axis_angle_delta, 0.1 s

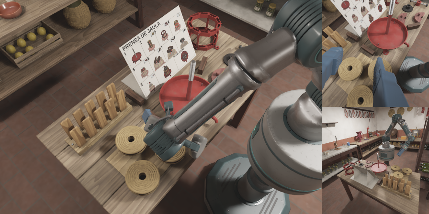R 416 330 303, 35 -53 -77, -93 -29 -22, 67. Base. Camera 171 669 1029, 35 -43 -83, -79 -62 -1

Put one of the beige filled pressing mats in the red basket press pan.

position: -0.7 0.5 -1.2; rotation: -0.57 0.11 0.81 9.2
